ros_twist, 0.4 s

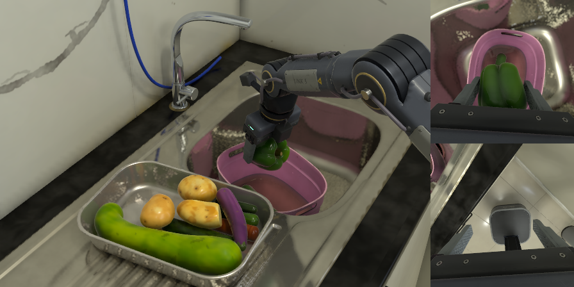R 441 61 1036, 0 0 -100, 0 -100 0, 110. L 662 433 861, 29 7 -95, 40 -92 5, 77. Camera -351 743 1652, 79 -16 -59, -21 -98 -2

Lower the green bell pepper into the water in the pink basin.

right_twist: {linear: {x: 0.000, y: 0.000, z: 0.000}, angular: {x: 0.00, y: 0.00, z: 0.00}}
right_gripper: {position: 0.110}
left_twist: {linear: {x: 0.028, y: -0.077, z: -0.196}, angular: {x: -0.07, y: 0.00, z: -0.46}}
left_gripper: {position: 0.072}
